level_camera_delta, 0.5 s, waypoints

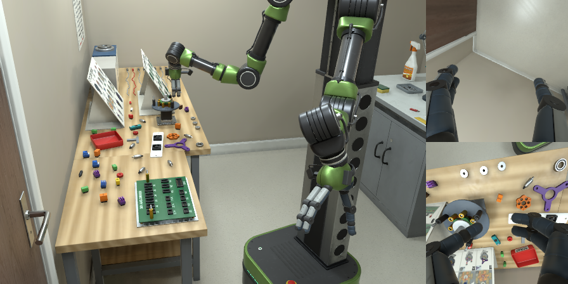R -177 675 1926, -1 100 1, 16 1 -99, 44, tips 0 -31 130, 12 30 131, -12 30 131. L 264 578 763, -15 88 -46, 87 33 35, 126, tips 0 75 145, 12 -74 147, -12 -74 147. Base. Camera 1654, 0 43 90, 100 -1 0

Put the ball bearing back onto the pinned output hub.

R601576339499500500501t500500500i500500500m500500500 L500500500 B500500500
